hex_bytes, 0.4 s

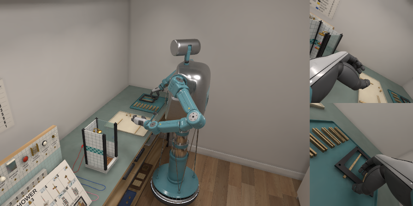R 61 1087 2238, 0 100 0, -94 0 34, 40, tips 15 20 124, 21 74 125, 4 74 125. L -66 844 1411, -5 26 96, 100 0 5, 31, tips 15 -24 125, 21 -70 126, 4 -70 126. Base. Camera 1125, 3 46 89, 100 -6 0

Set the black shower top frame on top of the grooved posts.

7F880B81980080080094E800800800800800800800800800800800800800800800AD0800800800800800800800800800800800800
